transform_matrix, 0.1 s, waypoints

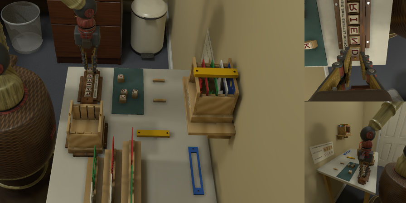R 315 207 871, 0 0 -100, -99 -15 0, 18. Camera 628 -911 1979, -3 66 -75, 99 12 6
matrix: 0.149 -0.989 0.003 0.315 -0.989 -0.149 0.002 0.207 -0.002 -0.004 -1.000 0.871; gripper: 0.018

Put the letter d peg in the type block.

matrix: 0.141 -0.990 -0.003 0.316 -0.990 -0.141 0.000 0.207 0.000 0.003 -1.000 0.869; gripper: 0.014
